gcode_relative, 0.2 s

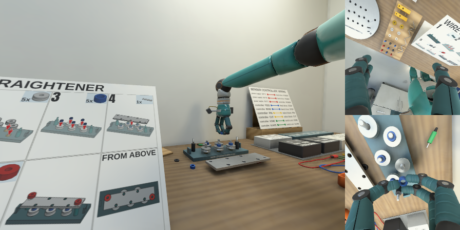R 433 -620 84, -1 -1 -100, 77 -64 0, 6, tips 0 -13 130, 12 14 131, -12 5 129. L 487 283 377, 0 0 -100, 0 -100 0, 126, tips 0 75 145, 12 -74 147, -12 -74 147. Base. Head -41 2. Camera 175 -60 200, 75 -66 -4, -66 -75 0

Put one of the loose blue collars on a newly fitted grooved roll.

T1 G91 G1 X4.1 Y5.8 Z-10.6 A0.0 B0.0 C0.0 S0.0
